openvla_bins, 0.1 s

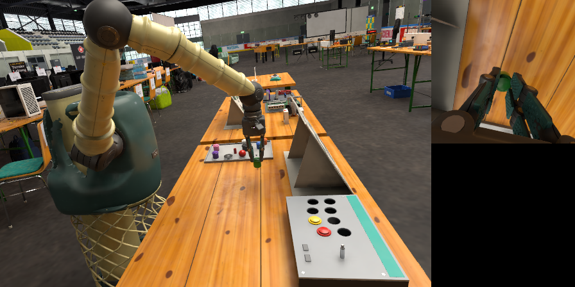R 153 43 1003, 13 93 35, -98 7 19, 21. Base. Camera 515, -13 -93 -34

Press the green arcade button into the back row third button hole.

128 134 110 128 128 128 0 128 128 128
